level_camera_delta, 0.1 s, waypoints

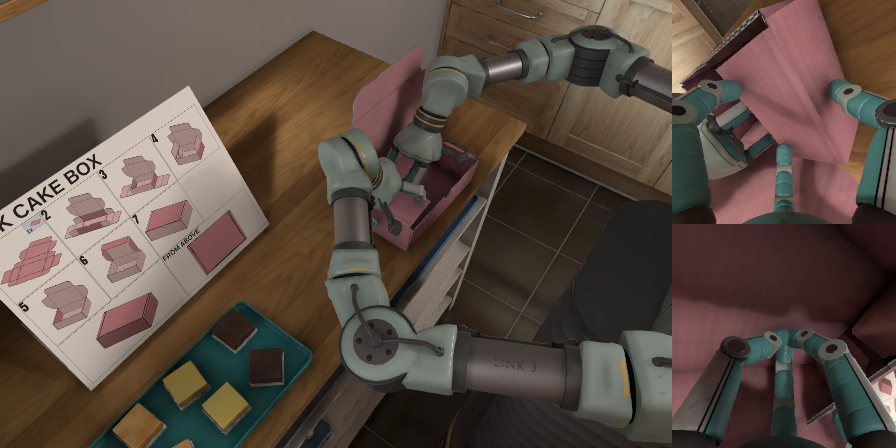R 134 809 726, -30 90 -31, -62 -43 -66, 0, tips 0 -2 145, 3 7 147, -7 4 147. L 106 749 657, 35 83 43, -53 55 -64, 88, tips 0 52 146, 44 -26 146, -45 -26 146. Base. Camera 1686, 1 78 62, 100 -1 0

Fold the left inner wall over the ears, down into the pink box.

R499507499499500501533t500522485i472478473m529483475 L500509501496500504499t500500500i501501500m500500501 B500500500
